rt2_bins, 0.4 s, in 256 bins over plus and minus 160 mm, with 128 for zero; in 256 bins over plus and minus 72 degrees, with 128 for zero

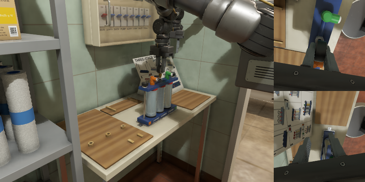R 579 -178 313, 0 0 -100, -96 -29 0, 41. L 508 62 248, 0 0 -100, -100 3 0, 19. Base. Camera -16 883 481, 60 -73 -34, -77 -64 1

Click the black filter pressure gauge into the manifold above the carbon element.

0 128 128 128 128 128 128 159 127 128 126 128 128 128 233 128 128 128
